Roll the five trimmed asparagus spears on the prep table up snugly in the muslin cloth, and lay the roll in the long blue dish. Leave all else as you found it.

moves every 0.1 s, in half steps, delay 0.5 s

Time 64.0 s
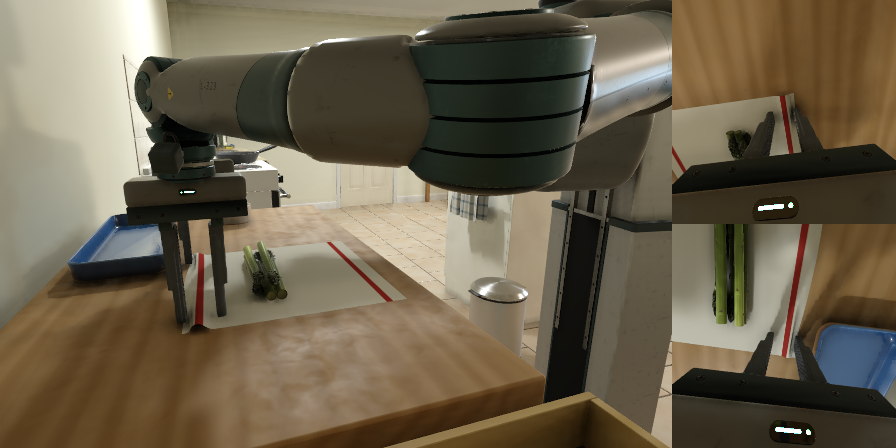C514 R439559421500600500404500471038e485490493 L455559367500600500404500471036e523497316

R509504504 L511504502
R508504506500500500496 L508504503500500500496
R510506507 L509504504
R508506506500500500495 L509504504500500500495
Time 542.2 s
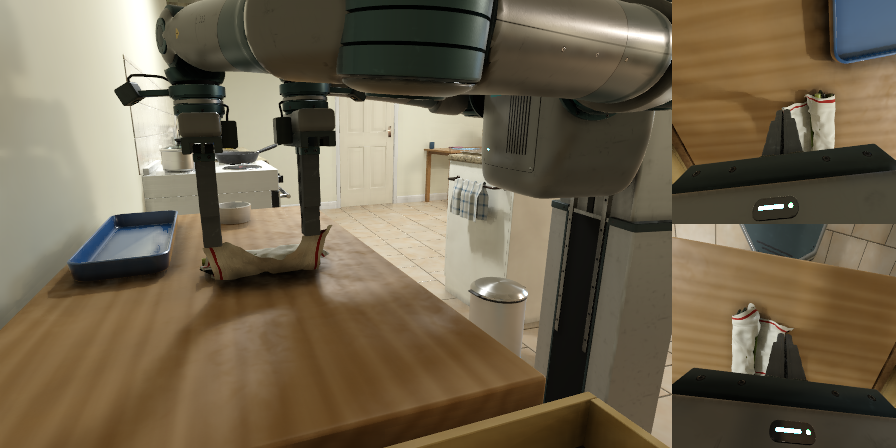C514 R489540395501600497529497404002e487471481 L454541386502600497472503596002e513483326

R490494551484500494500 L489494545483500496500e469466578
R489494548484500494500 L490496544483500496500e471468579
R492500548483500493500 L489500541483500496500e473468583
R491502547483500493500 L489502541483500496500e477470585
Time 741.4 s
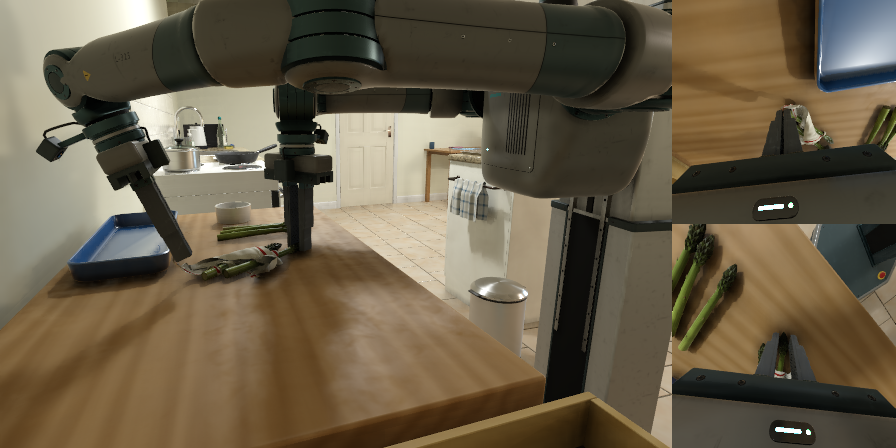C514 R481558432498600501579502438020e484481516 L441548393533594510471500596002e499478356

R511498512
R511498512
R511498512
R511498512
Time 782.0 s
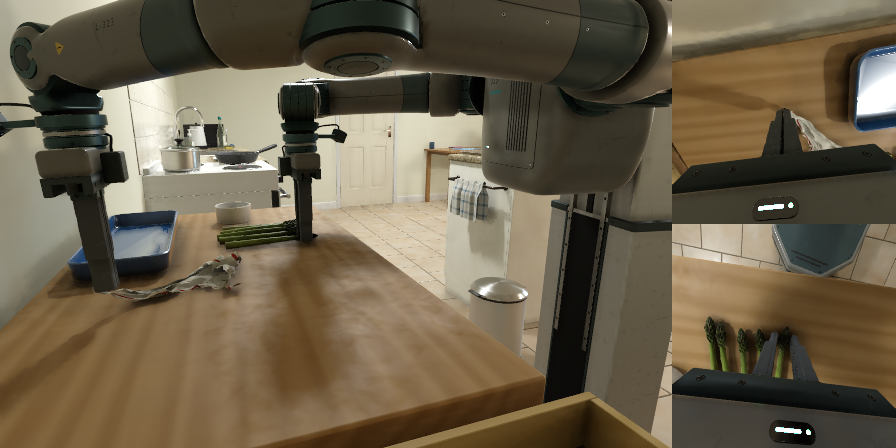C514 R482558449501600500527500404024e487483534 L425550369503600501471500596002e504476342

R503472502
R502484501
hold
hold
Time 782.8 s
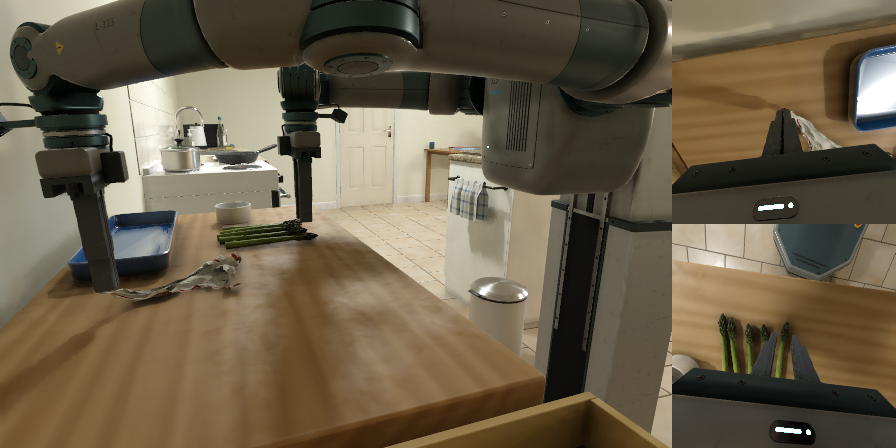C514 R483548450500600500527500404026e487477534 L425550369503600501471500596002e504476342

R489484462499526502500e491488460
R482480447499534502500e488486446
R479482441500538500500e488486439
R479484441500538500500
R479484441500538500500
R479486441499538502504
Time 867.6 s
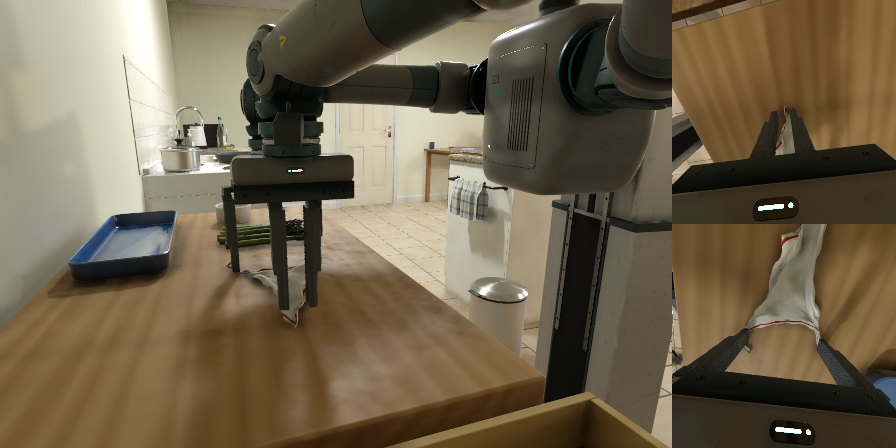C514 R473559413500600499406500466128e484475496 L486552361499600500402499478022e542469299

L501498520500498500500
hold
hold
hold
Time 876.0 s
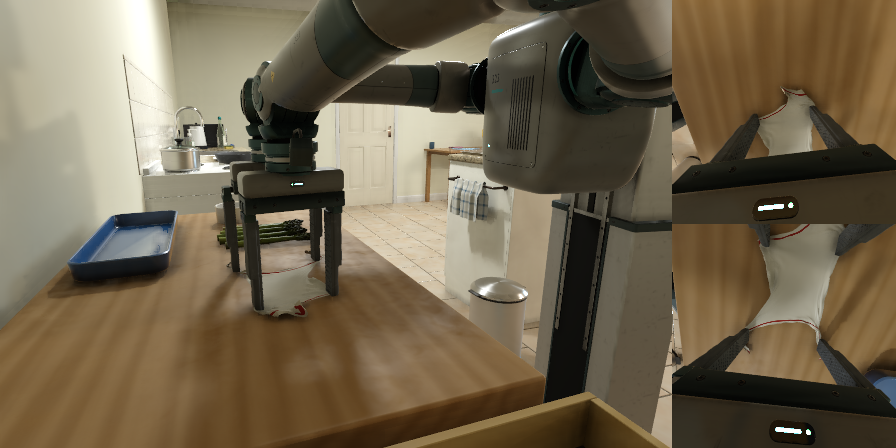C514 R473559413500600499406500466128e484475496 L484559377500600500407500462099e530471308

L504506498498500499505
L502506497
L502506497497500501506
hold
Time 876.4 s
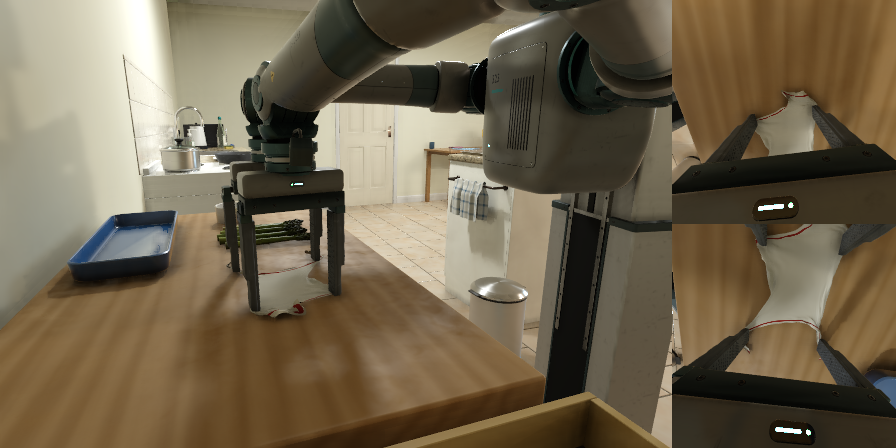C514 R473559413500600499406500466128e484475496 L484559377500600500408500462108e530471308

L504508498498500499505
L504508498
L504506498497500501505
hold
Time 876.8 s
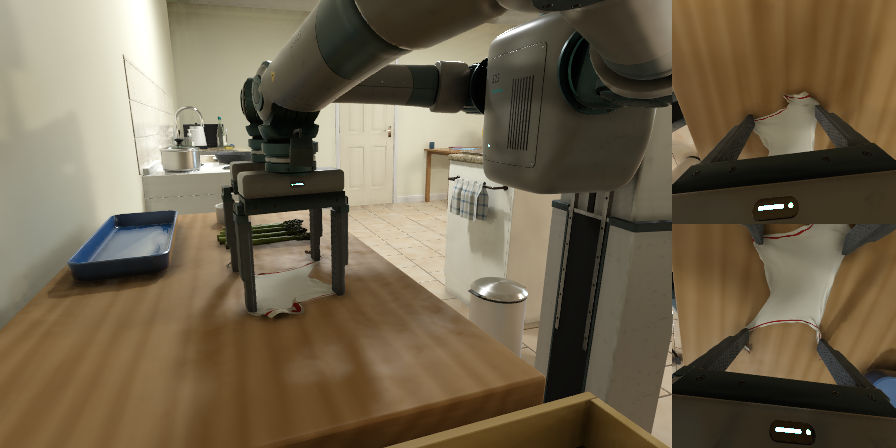C514 R473559413500600499406500466128e484475496 L484559376500600500407500462118e530471308

hold
L502506497
hold
hold
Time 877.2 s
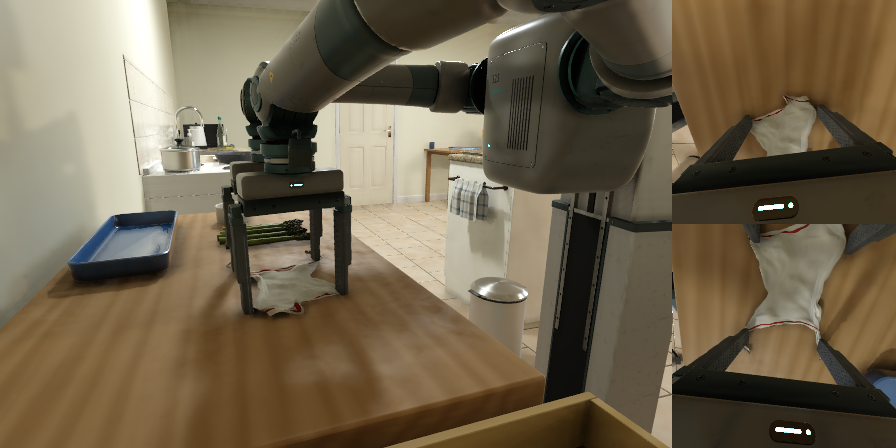C514 R473559413500600500406500466128e484475496 L484559376501600500407501462128e530471307

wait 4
L501492498498500503496
L502480497498500503492
L501472498
L502470501499502502490
R502508504 L502478501500502500480
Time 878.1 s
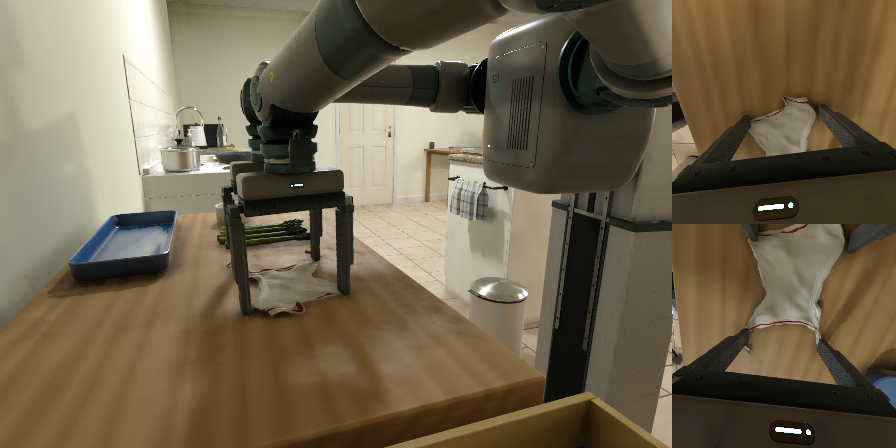C514 R473559413500600499406500466128e484475496 L485559376501600500408501462128e530471307

L501484498500504500470
L502490494500506500500
L504494491499506502480
L504496486499508502500
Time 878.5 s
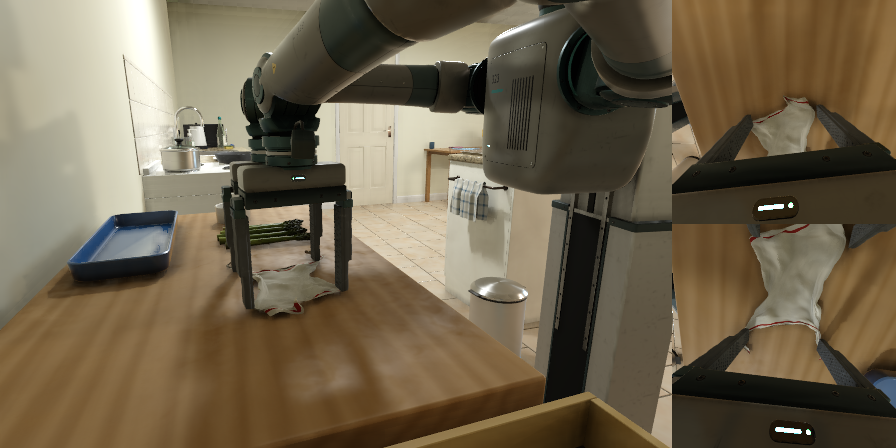C514 R473559413500600500406500466128e484475496 L485556375500600500408500462110e531470307

L505496482497508501481
L506496477498506499500
L506496473500506500480
L507498468500506500500
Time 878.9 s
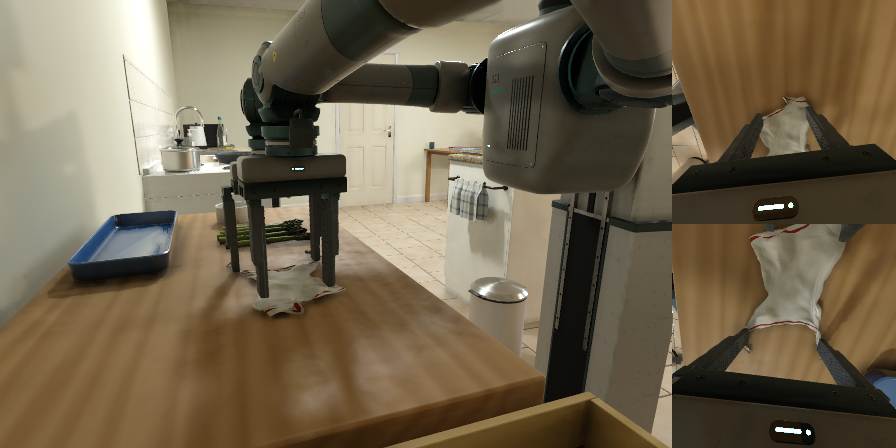C514 R473559413500600500406500466128e484475496 L485554374499600500407499464066e532469306

L507498468500506500500
L506498477
L502498489
hold
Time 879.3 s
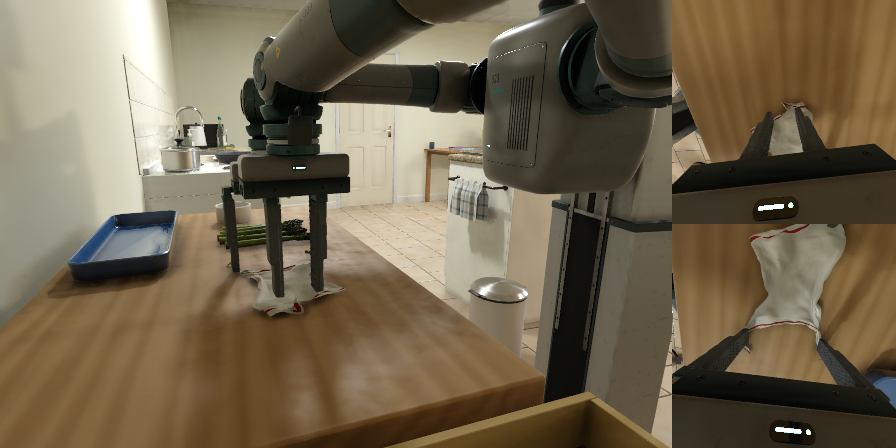C514 R473559413500600500406500466128e484475496 L486553371499600499405499468026e534469304

hold
hold
hold
L501502503
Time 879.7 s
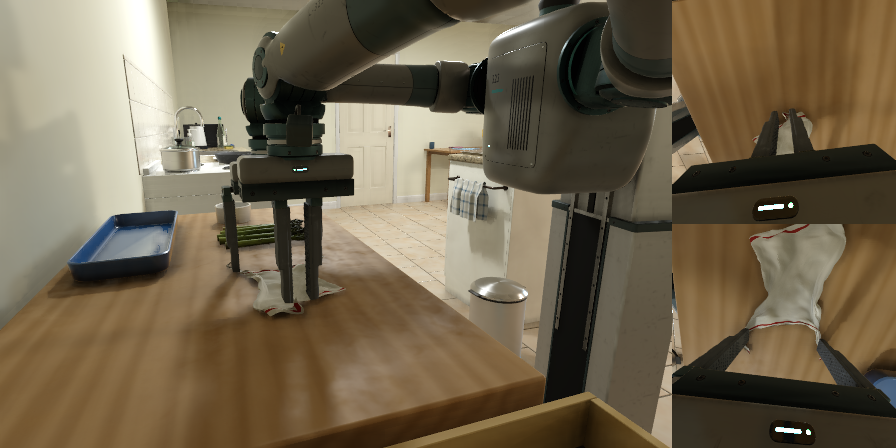C514 R473559413500600500406500466128e484475496 L487553366499600499404499471020e538470301

L499508504
L499512504
L499512504
L499512504
L499512504
L501512506
L501512506e495500504
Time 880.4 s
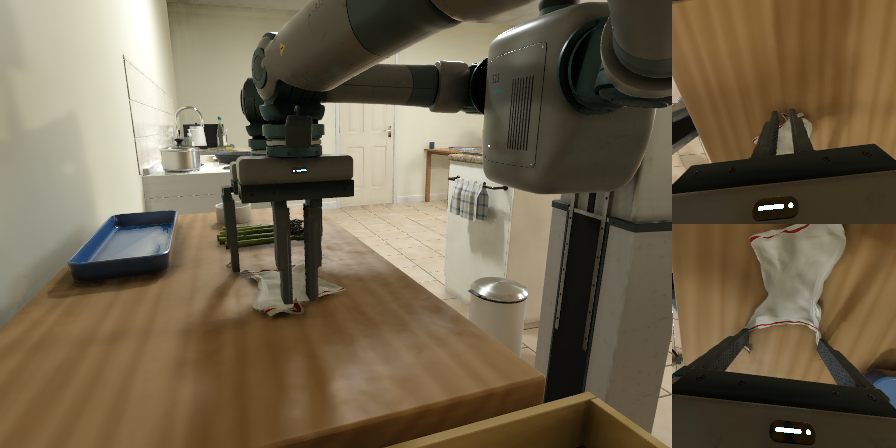C514 R473559413500600500406500466128e484475496 L486554366499600499404499471020e538470301

L501512506
hold
hold
hold
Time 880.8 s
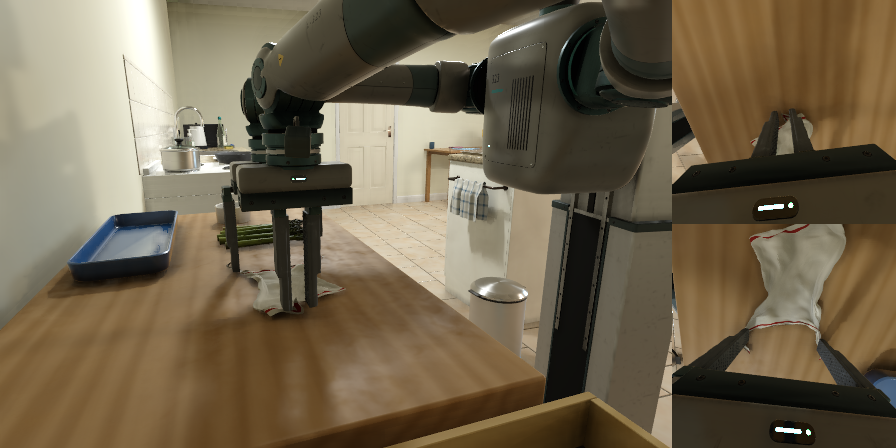C514 R473559413500600500406500466128e484475496 L486556366499600499404499471020e537471301

R502506504 L502498501499502502494
hold
R502508504 L499498502
L499498502500500500500
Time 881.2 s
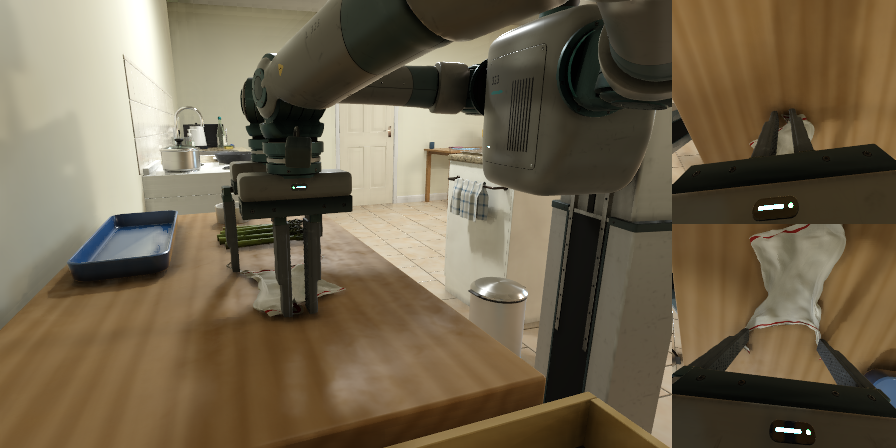C514 R473559413500600500406500466128e484475496 L486558367499600499404499471020e537471302

L499498502500500500494
hold
hold
hold
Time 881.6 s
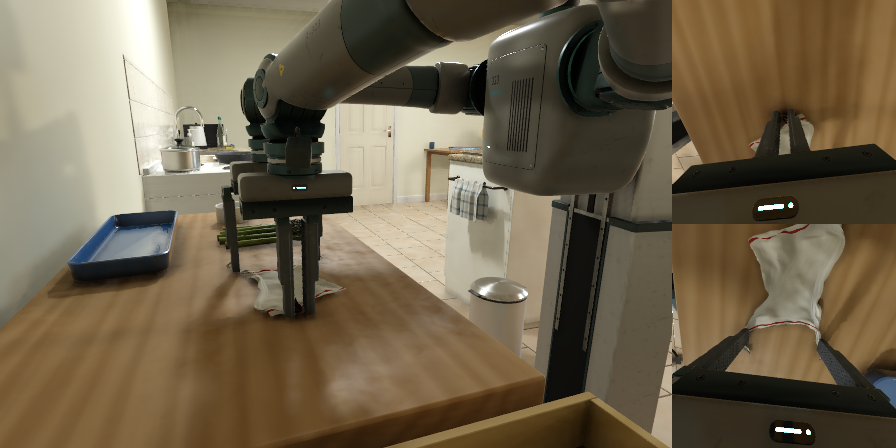C514 R473559413500600500406500466128e484475496 L486559367499600499404498472014e537471302

L502500501500500500495
hold
L500498500
hold
hold
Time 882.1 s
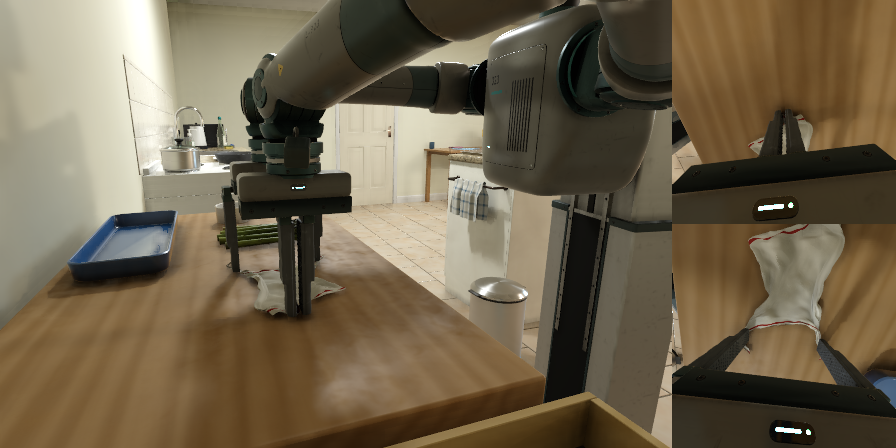C514 R473559413500600500406500466128e484475496 L486558367499600499404499472007e537471302

hold
hold
hold
L501492503
L501484503
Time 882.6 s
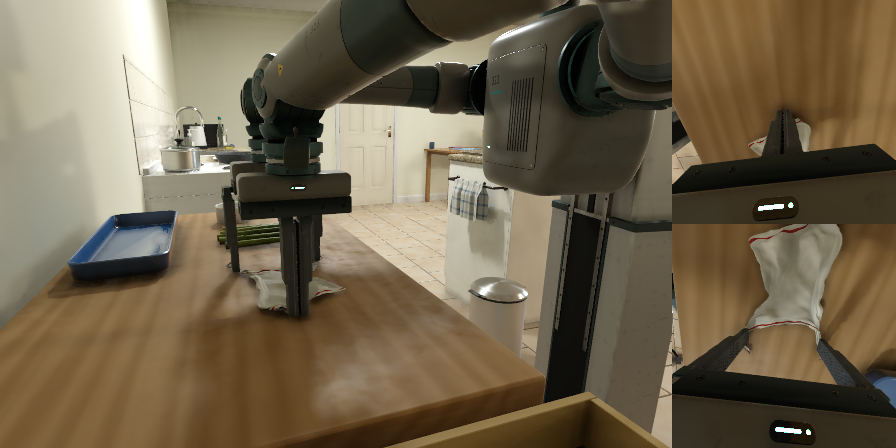C514 R473559413500600500406500466128e484475496 L486559367499600499404499472002e537471302

L499478504
L499476504
L498476503
L498476503
L497474505
L497474505
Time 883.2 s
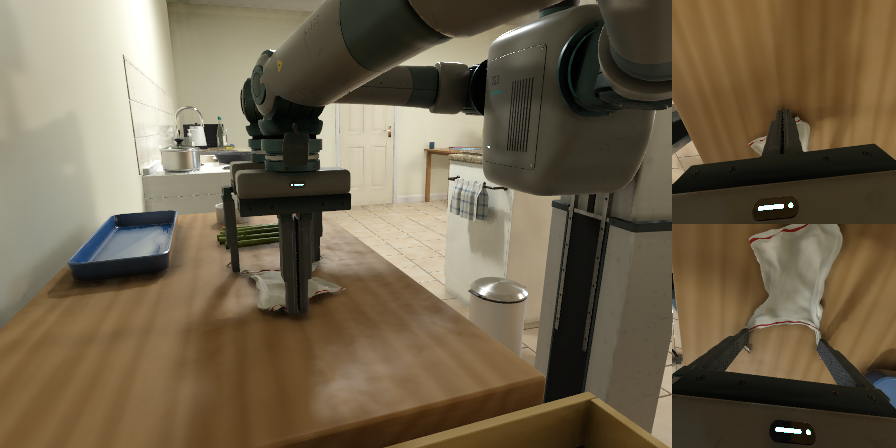C514 R473559413500600500406500466128e484475496 L485557367499600499404499472002e537471302

L497474505
L497474505
L496474507
L496472509
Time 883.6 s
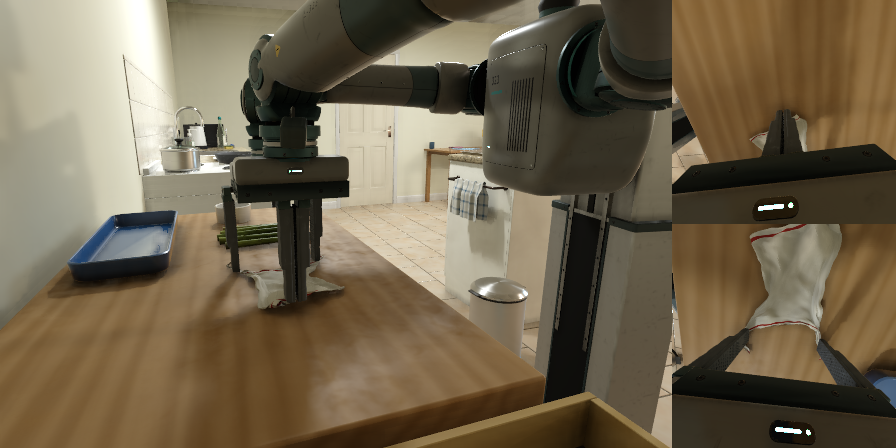C514 R473559413500600500406500466128e484475496 L485553367499600499404499472002e537469302

L494472513
L493470514
L492470516
L490470515
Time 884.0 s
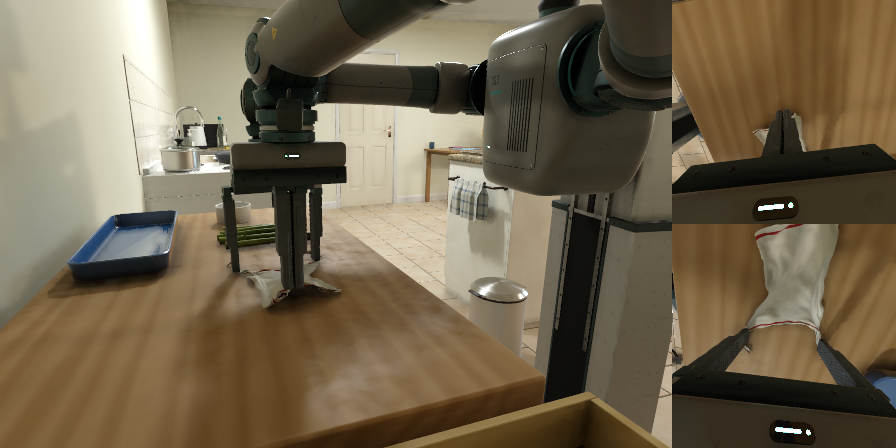C514 R473559413500600500406500466128e484475496 L484549367499600499404499472002e537467302

L490470515
L490472515e484484516
L494480513e491484511
hold
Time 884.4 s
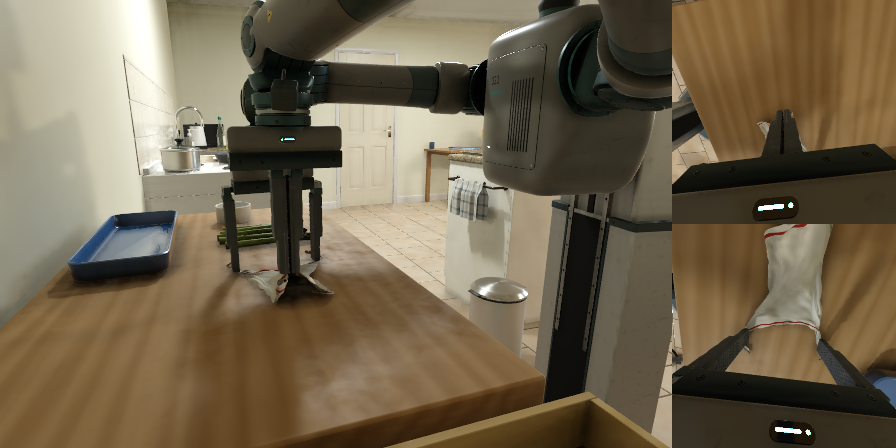C514 R473559413500600500406500466128e484475496 L483545369499600499404499472002e536465304

hold
hold
hold
hold
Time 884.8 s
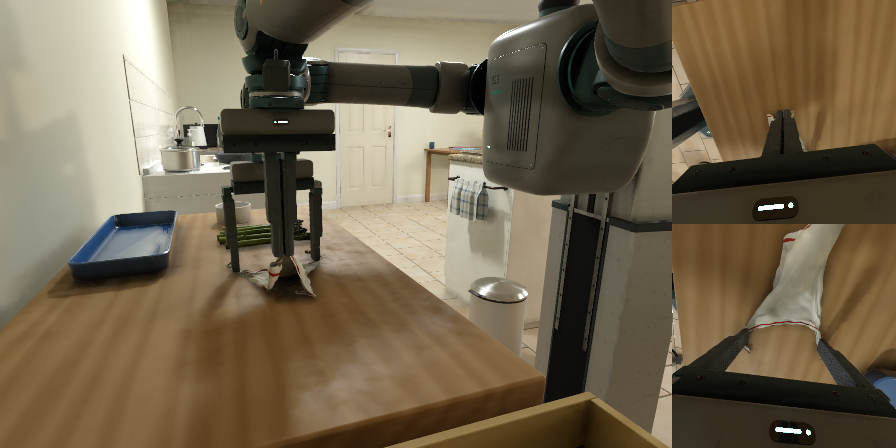C514 R473559413500600500406500466128e484475496 L481540371499600499404499472002e534463306

hold
L499500502
hold
hold
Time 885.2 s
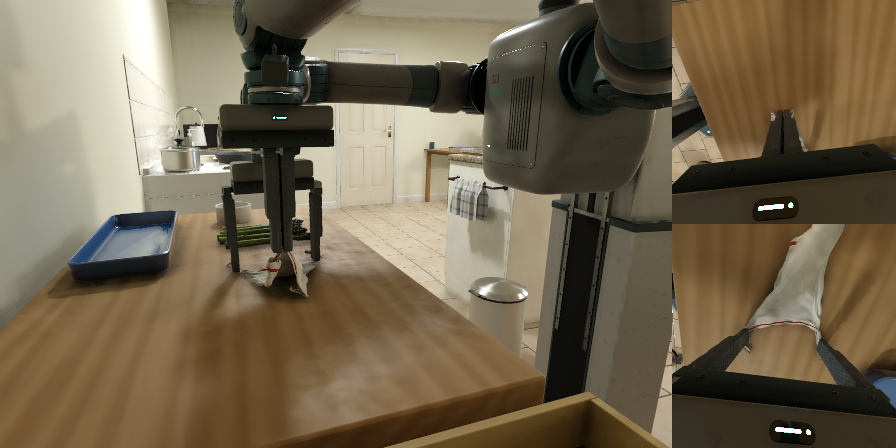C514 R473559413500600500406500466128e484475496 L481539372499600499404499472002e534461306

hold
hold
hold
L501504498
L502512497
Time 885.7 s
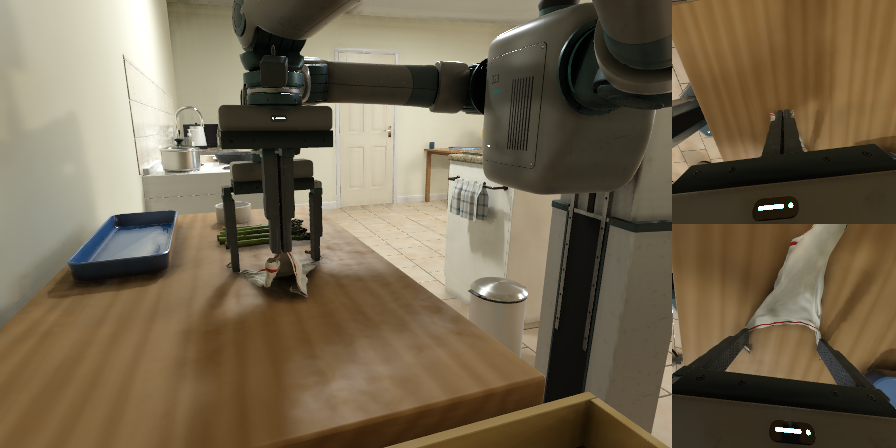C514 R473559413500600500406500466128e484475496 L480540372499600499404499472002e533462306

L501518496
L501520496
L501520496
L501522496
L501522496
L503520495
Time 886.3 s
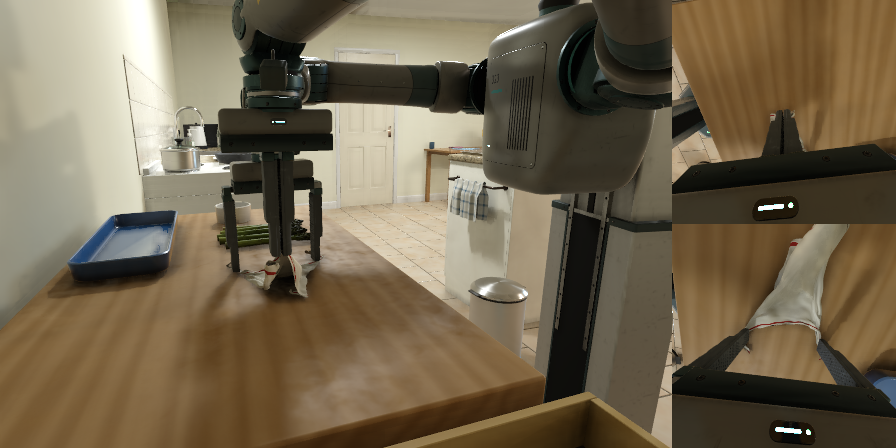C514 R473559413500600500406500466128e484475496 L480541371499600499404499472002e533462306

L505518496500498500500
L508518498
L514518500500496500500
L519516501
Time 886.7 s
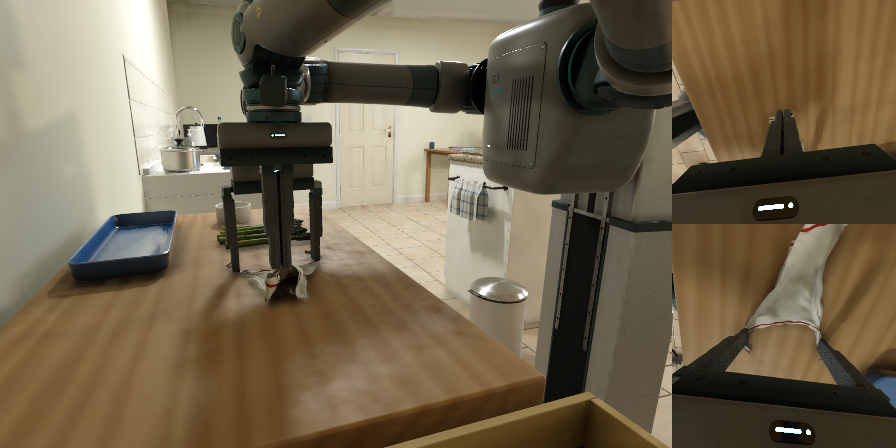C514 R473559413500600500406500466128e484475496 L480545370499600499404499472002e534464306

L523516501
L527516503500498500500
L526516505500496500500
L524514507
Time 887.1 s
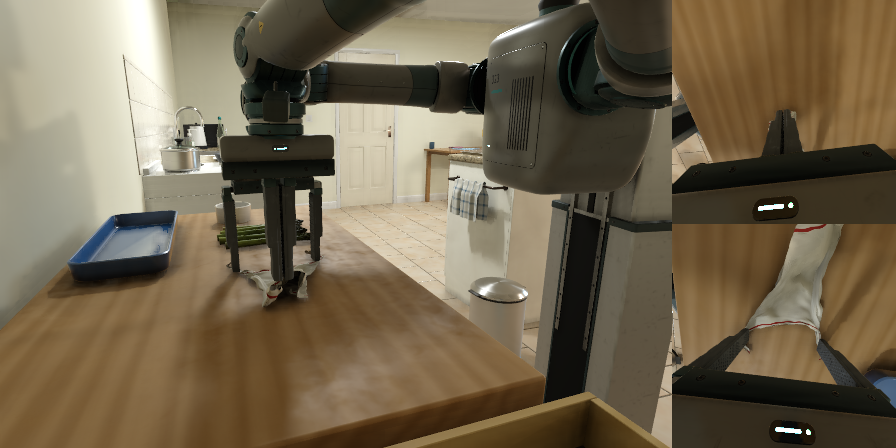C514 R473559413500600500406500466128e484475496 L481548369499600499404499471002e534466305

L524514507500496500500
L526514508500496500500
L526514508500496500500
L526514508500496500500
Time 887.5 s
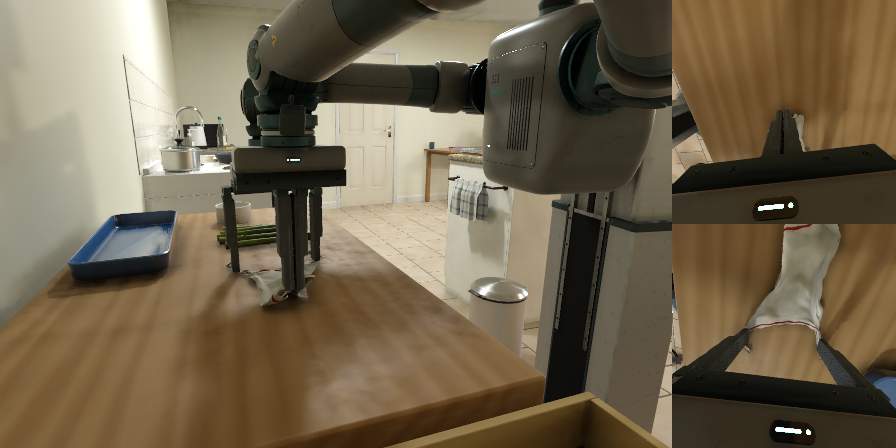C514 R473559413500600500406500466128e484475496 L485551369499600499405499469002e535468303

L526512508500496500500e500504500
L528512509500496500500
L528510509500496500500
L525510509500496500500
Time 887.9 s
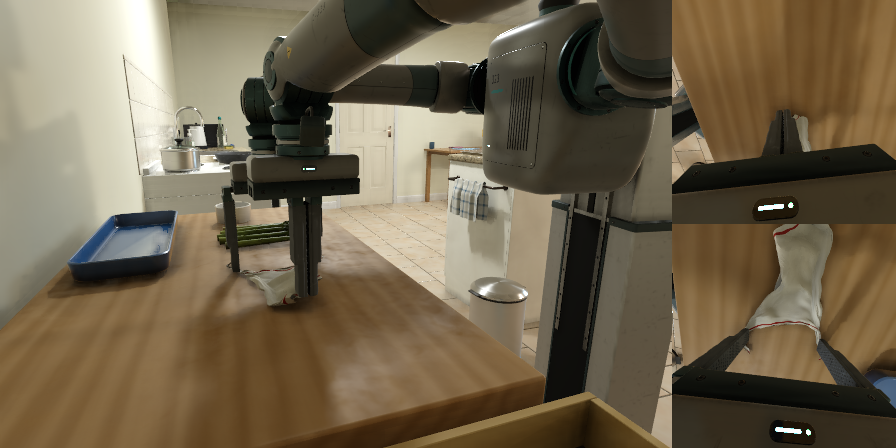C514 R473559413500600500406500466128e484475496 L489554370499600499406498467002e536469302

L519506508
hold
hold
hold
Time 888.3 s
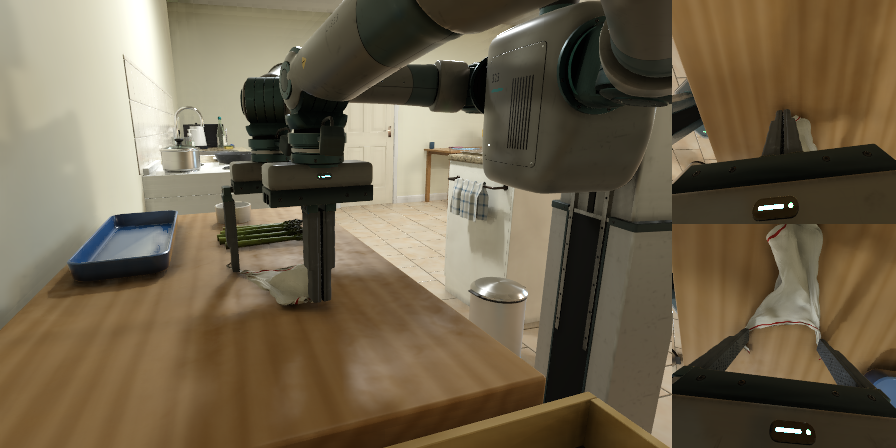C514 R473559413500600500406500466128e484475496 L493556372499600499406498465002e537470302

L494488501
L487476501500502500500
L481466499500504500500
L481464499
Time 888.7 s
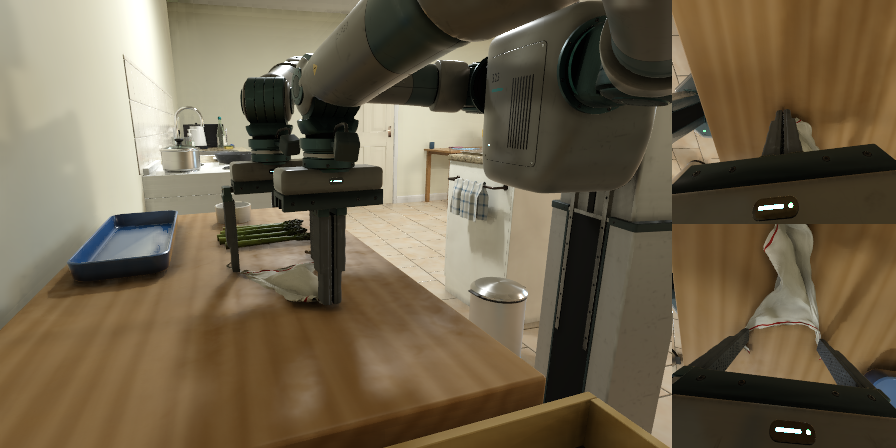C514 R473559413500600500406500466128e484475496 L496558372499600499407498463002e537471301

L479466498498504499500
L479468498498504499500
L478468500500506500500
L479470498
L479472498500504500500e494482508
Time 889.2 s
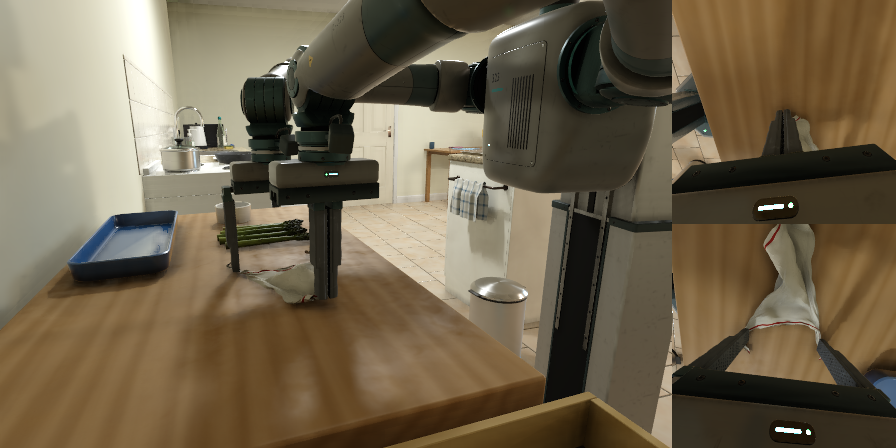C514 R473559413500600500406500466128e484475496 L494555372499600500407499464002e537470301

L479474498
L476474501
L474474499499502502500
L474476499
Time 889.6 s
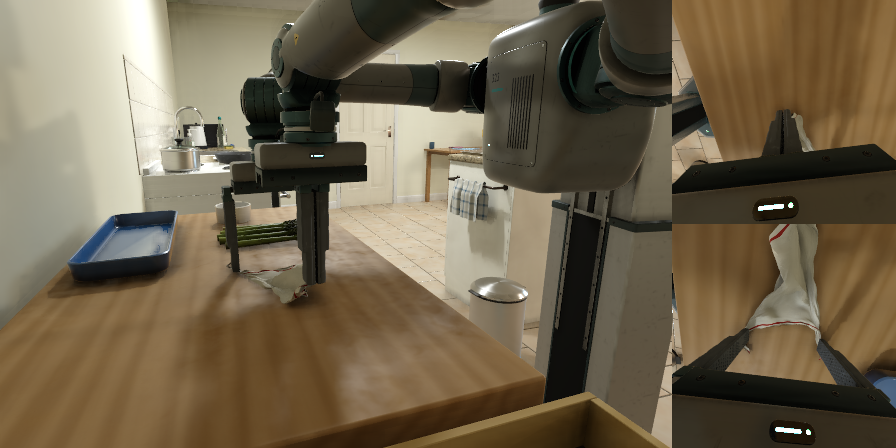C514 R473559413500600500406500466128e484475496 L490549372499600499406499467002e537467302

L474480499499504502500
L473480501
L473480501
L473480501500502500500
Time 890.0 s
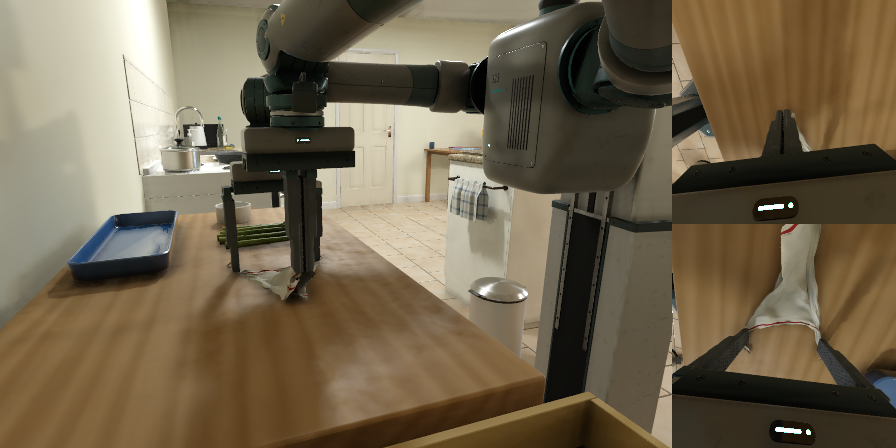C514 R473559413500600500406500466128e484475496 L487545371499600499405499469002e536464304

L474482499
L482488502500502500500
hold
hold
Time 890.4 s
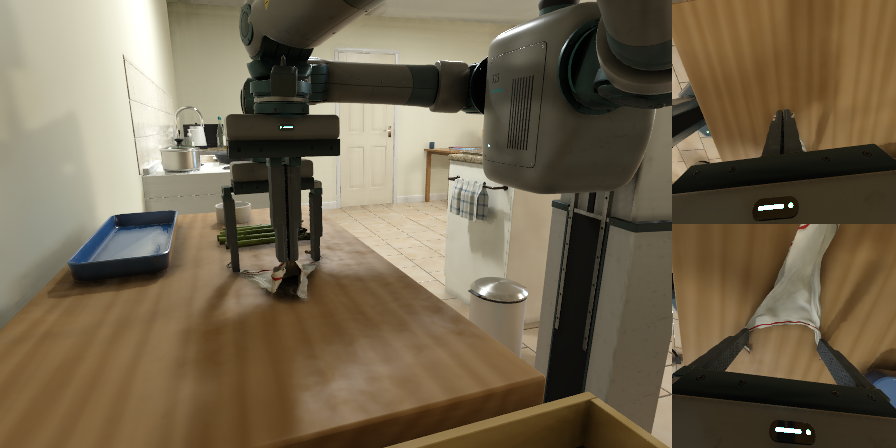C514 R473559413500600500406500466128e484475496 L482542371499600499405499470002e534463305

hold
L502498501
hold
hold
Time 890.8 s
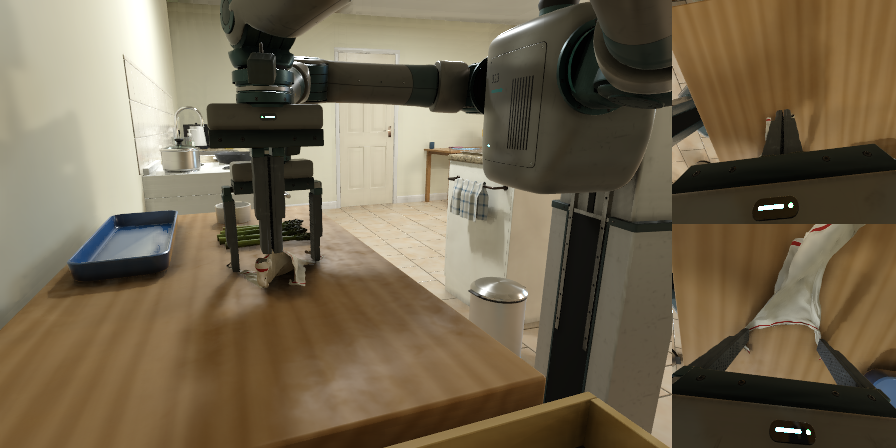C514 R473559413500600500406500466128e484475496 L477539370499600499404499471002e533462307

hold
hold
L496506495
L492516490
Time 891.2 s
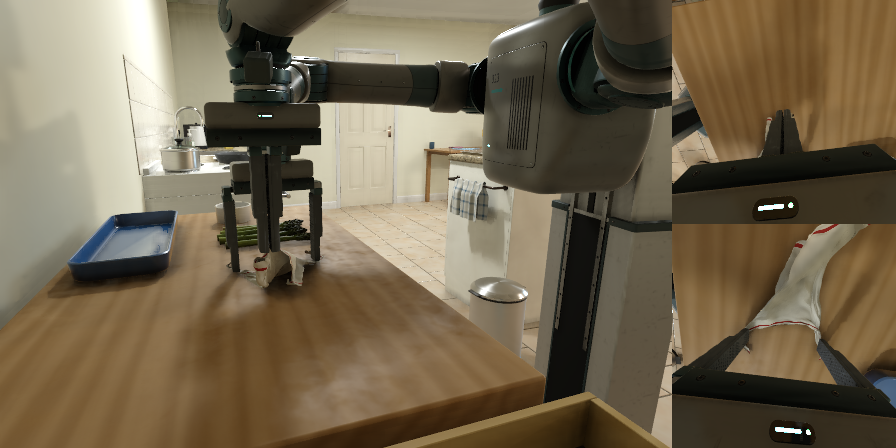C514 R473559413500600500406500466128e484475496 L477539371499600499404499471002e532462307

L488522485
L487524487
L489524488
L489526488
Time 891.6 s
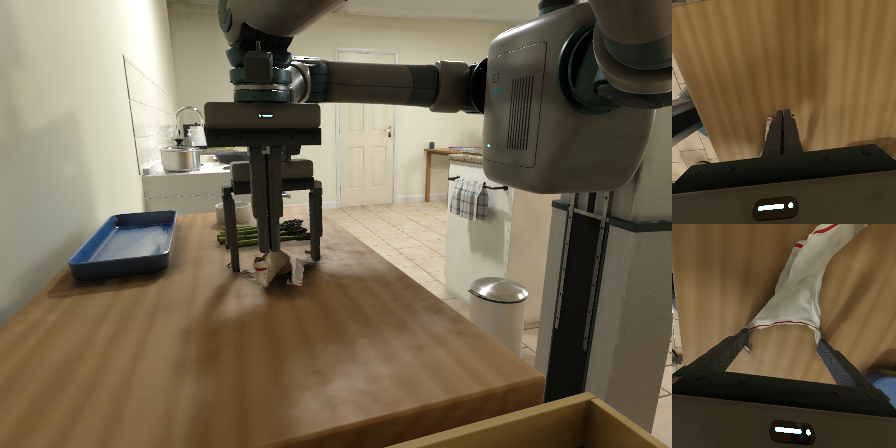C514 R473559413500600500406500466128e484475496 L477539370499600499404499471002e533462307

L489526488
L492528487
L494530487e497512501
L497530486
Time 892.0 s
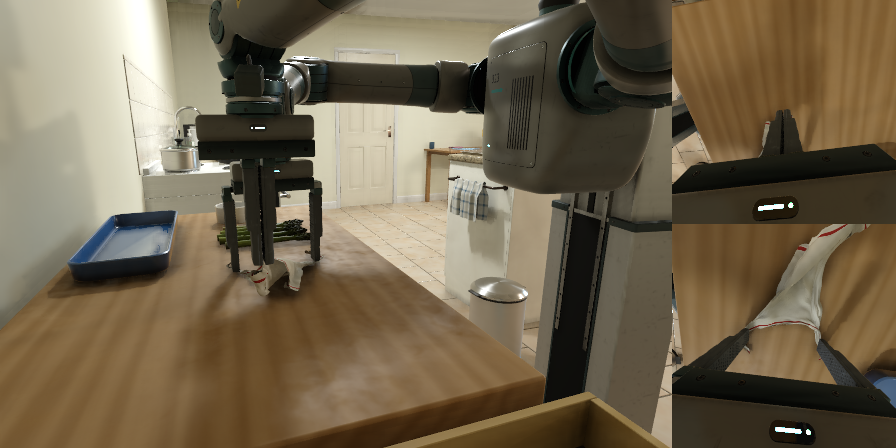C514 R473559413500600500406500466128e484475496 L475543368499600499404499471002e533464306

L497530486
L497528486
L499526487
L499524490
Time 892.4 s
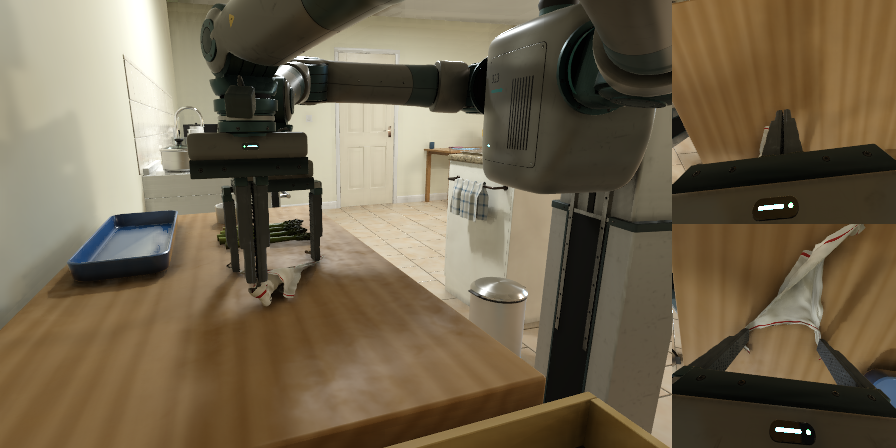C514 R473559413500600500406500466128e484475496 L473547365499600499404499471002e532467306

L502520494
L503516495
L508514498
L512512501
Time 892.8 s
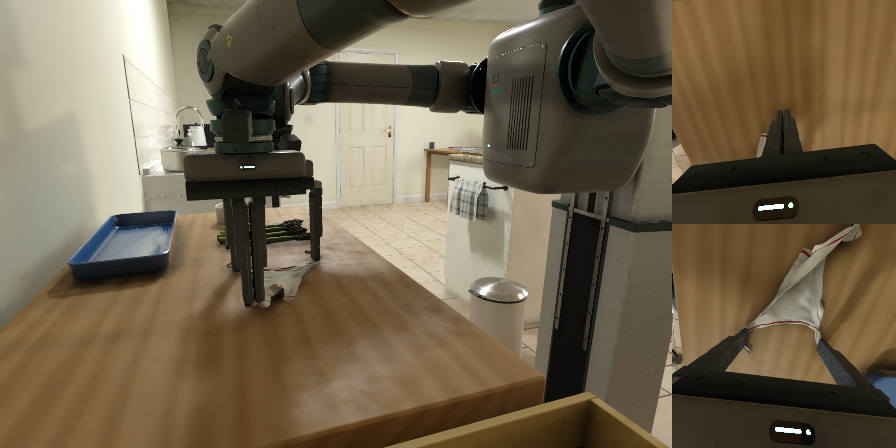C514 R473559413500600500406500466128e484475496 L472553363499600499404499471002e533469305

L515510503
L517506504
L514502504
hold
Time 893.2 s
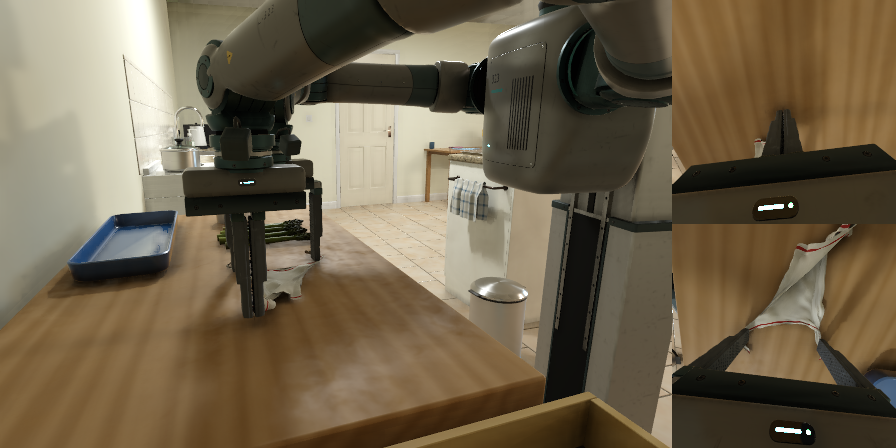C514 R473559413500600500406500466128e484475496 L473556361499600499404499471002e533471305

hold
hold
hold
R502494504 L502498501500500500515
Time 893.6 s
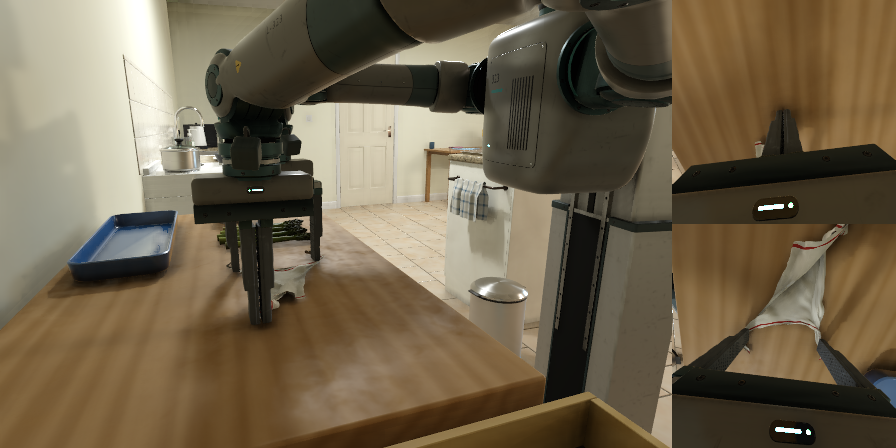C514 R473559413500600500406500466128e484475496 L475558362499600499404499471002e534472304

R501480506 L502498501500500500514
R502470504
R502464504500498500497
R503468502500486500500 L503486499500502500500
R503472502500474500500 L502476497500504500503
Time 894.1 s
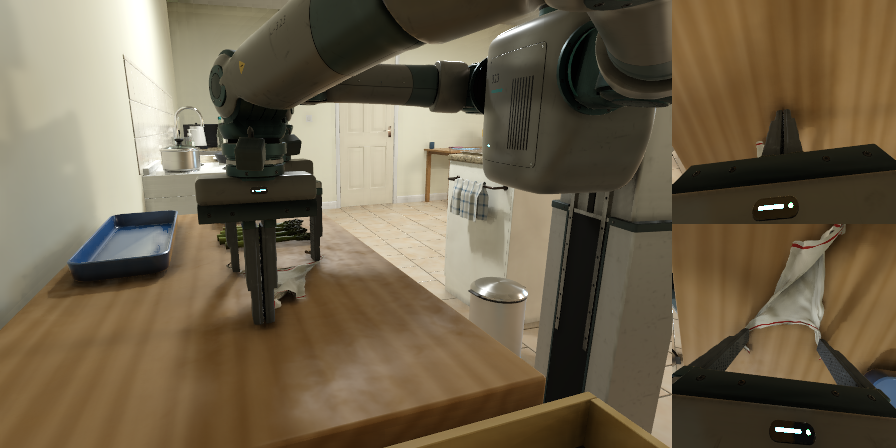C514 R473559413500600500406500466128e484475496 L475558362499600499404499471003e535472303

R504476505500466500500 L502468494500506500500
R504478508500462500496 L501468491500506500514
R504480512500460500500 L502470489500510500500
R504480512500460500497 L502472487500516500514
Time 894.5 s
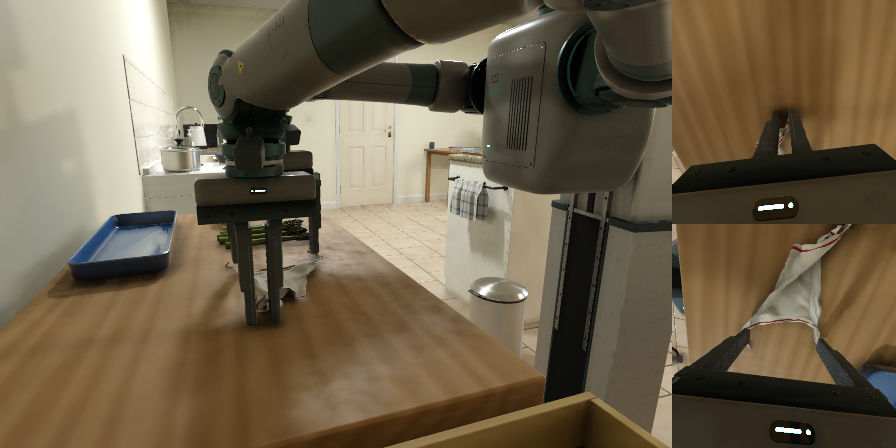C514 R473555413500600500406500466125e484473497 L475558362499600499404499472017e535472303

R506482513500460500500 L502476487500520500500
R507484514500460500500 L500478486498520499514e503490499
R508486517500460500500 L498478484498520499500e503488499
R507486519500460500495 L497478483498522499514e503490499
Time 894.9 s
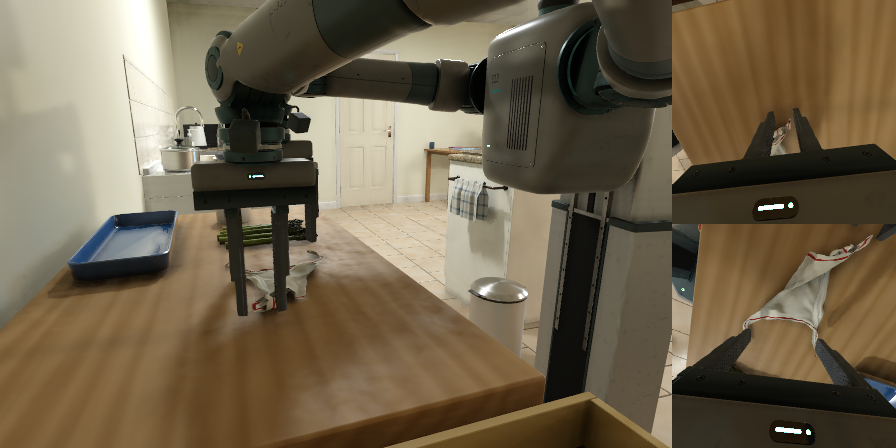C514 R473551414500600500415500448121e484471497 L475554360499600499403499475034e536471302

R508488520500460500500 L495478482499522502500e508490496
R510490521502460501500 L496480481499522502514e509496494
R511494524502462501500 L494484479500520500500e505500496
R512496525500464500500 L494486479500520500500e505500496
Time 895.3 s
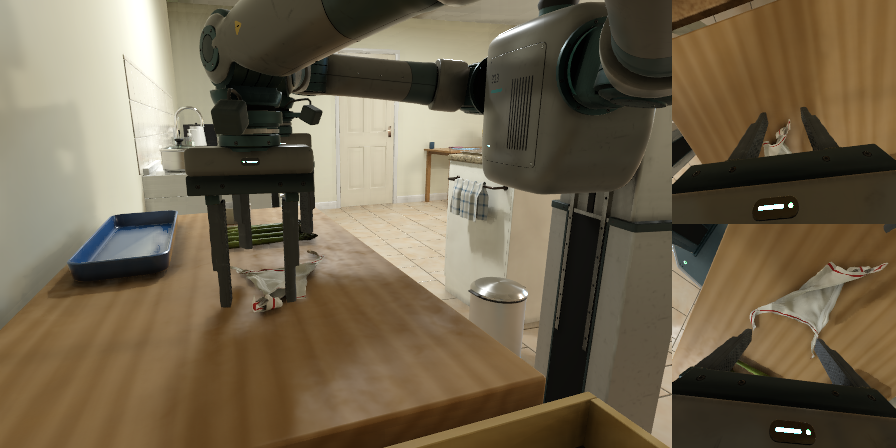C514 R474548416500600500429500429118e484470499 L475550357499600499401499485062e538469301

R509498518500474500500
R507498512500486500503 L499494494
R504498505
hold
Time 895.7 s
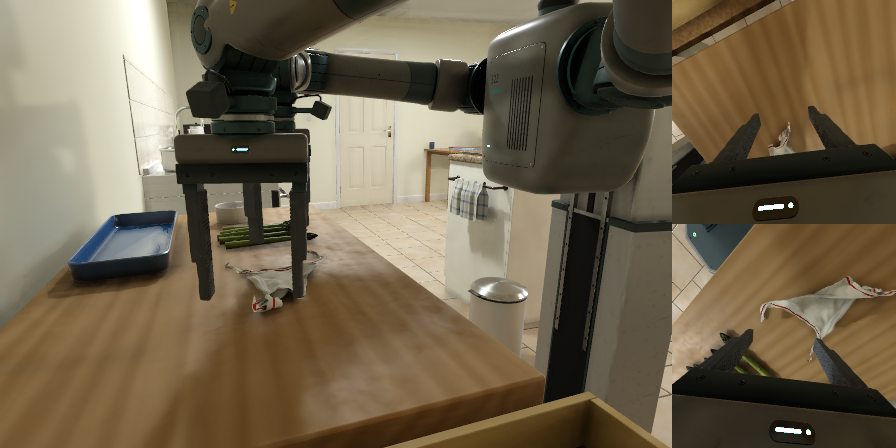C514 R475546419500600500448500415113e484469503 L474547354499600499400499498090e539467300

hold
R501498503500500500503
R501498503500500500494
hold
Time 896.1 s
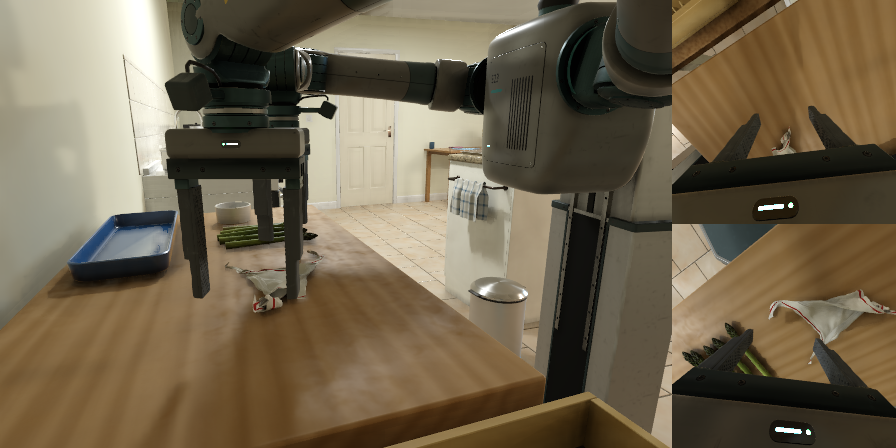C514 R476546422499600500461500408113e484469506 L473545352499600499400499505090e541467300

hold
R507498504500494500500 L512500525500498500484
R510498507500488500500 L522502546500496500468
R512498511500484500500 L530504563500492500500
